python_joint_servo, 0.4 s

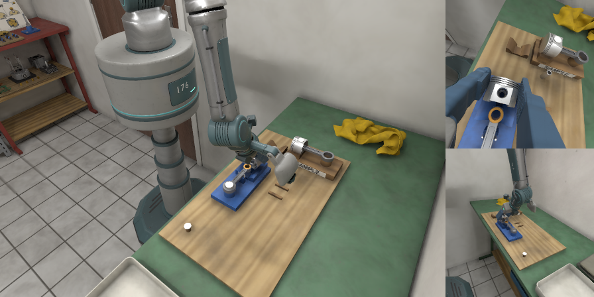R joints 27 65 99 54 47 17, 525 -86 80, 8 62 -78, 100 -6 5, 51. Torso joints 360. Camera 802 -681 675, -44 62 -65, 83 55 -4
arm.servo_j([0.468, 1.129, 1.721, 0.948, 0.812, 0.296])
arm.gripper.move(0.051)
torso.move(0.360)

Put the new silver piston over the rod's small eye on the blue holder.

arm.servo_j([0.467, 1.151, 1.706, 0.953, 0.807, 0.289])
arm.gripper.move(0.041)
